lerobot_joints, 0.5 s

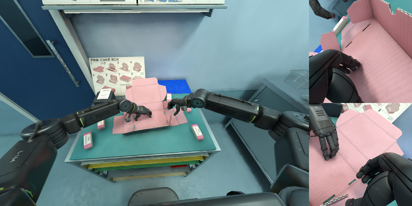R joints 67 57 -81 107 69 -42 30, 523 -151 963, -7 23 -97, 89 46 5, 39, tips 13 13 105, 18 65 105, 3 65 105, -10 65 102, -23 67 92. L joints 65 30 -86 83 85 -43 -32, 542 30 885, 9 0 -100, -24 97 -2, 81, tips 13 9 102, 18 -89 104, 3 -90 105, -10 -90 102, -23 -88 86. Torso joints 780. Base. Head -5 46. Camera 131 -7 1452, 69 -6 -72, -9 -100 0
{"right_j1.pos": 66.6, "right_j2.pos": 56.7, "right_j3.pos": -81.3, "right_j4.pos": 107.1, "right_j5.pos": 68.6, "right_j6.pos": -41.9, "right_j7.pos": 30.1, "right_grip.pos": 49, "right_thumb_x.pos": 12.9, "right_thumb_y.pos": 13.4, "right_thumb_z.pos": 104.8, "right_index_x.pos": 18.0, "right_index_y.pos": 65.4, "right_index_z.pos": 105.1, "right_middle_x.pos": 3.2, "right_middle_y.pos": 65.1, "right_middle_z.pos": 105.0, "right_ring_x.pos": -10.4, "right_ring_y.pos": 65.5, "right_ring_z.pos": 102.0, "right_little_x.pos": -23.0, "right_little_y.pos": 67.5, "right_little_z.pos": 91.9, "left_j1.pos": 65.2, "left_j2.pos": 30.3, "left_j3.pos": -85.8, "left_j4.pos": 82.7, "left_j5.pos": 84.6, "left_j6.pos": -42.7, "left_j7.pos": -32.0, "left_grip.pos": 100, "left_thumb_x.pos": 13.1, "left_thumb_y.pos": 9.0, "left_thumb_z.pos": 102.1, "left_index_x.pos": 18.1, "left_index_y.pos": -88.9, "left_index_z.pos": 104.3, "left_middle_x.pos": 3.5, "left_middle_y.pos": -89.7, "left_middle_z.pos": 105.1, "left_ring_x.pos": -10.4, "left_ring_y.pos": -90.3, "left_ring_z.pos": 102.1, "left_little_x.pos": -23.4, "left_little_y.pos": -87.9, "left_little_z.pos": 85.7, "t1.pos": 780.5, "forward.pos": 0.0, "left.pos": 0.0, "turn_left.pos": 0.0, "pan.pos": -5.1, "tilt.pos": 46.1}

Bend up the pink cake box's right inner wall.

{"right_j1.pos": 65.6, "right_j2.pos": 58.2, "right_j3.pos": -74.0, "right_j4.pos": 89.1, "right_j5.pos": 112.4, "right_j6.pos": -54.7, "right_j7.pos": -49.5, "right_grip.pos": 50, "right_thumb_x.pos": 13.5, "right_thumb_y.pos": 12.5, "right_thumb_z.pos": 104.5, "right_index_x.pos": 18.0, "right_index_y.pos": 65.8, "right_index_z.pos": 105.0, "right_middle_x.pos": 3.2, "right_middle_y.pos": 65.5, "right_middle_z.pos": 105.0, "right_ring_x.pos": -10.4, "right_ring_y.pos": 65.9, "right_ring_z.pos": 102.0, "right_little_x.pos": -23.1, "right_little_y.pos": 67.8, "right_little_z.pos": 91.9, "left_j1.pos": 64.8, "left_j2.pos": 29.1, "left_j3.pos": -86.6, "left_j4.pos": 80.8, "left_j5.pos": 84.8, "left_j6.pos": -43.7, "left_j7.pos": -32.7, "left_grip.pos": 88, "left_thumb_x.pos": 13.7, "left_thumb_y.pos": 6.8, "left_thumb_z.pos": 102.6, "left_index_x.pos": 18.1, "left_index_y.pos": -89.0, "left_index_z.pos": 104.5, "left_middle_x.pos": 7.2, "left_middle_y.pos": -78.5, "left_middle_z.pos": 107.4, "left_ring_x.pos": -10.4, "left_ring_y.pos": -90.4, "left_ring_z.pos": 102.1, "left_little_x.pos": -23.4, "left_little_y.pos": -87.7, "left_little_z.pos": 86.5, "t1.pos": 779.6, "forward.pos": 0.0, "left.pos": -0.2, "turn_left.pos": 0.0, "pan.pos": -5.3, "tilt.pos": 46.0}
